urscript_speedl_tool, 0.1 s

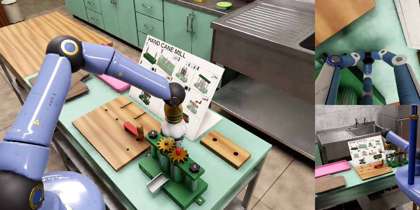R 26 719 606, 0 100 0, 95 0 -31, 16, tips 0 -14 145, 15 8 146, -15 9 146. Base. Camera 720, -3 64 77, 100 5 0

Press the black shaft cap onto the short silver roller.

speedl(in_tool([0.007, -0.011, -0.105, 0.00, 0.00, 0.09]), a=5)
rq_move(252)
set_thumb([0.000, 0.000, 0.000])
set_index([0.000, 0.000, 0.000])
set_middle([0.000, 0.000, 0.000])
set_base([0.000, 0.000, 0.00])
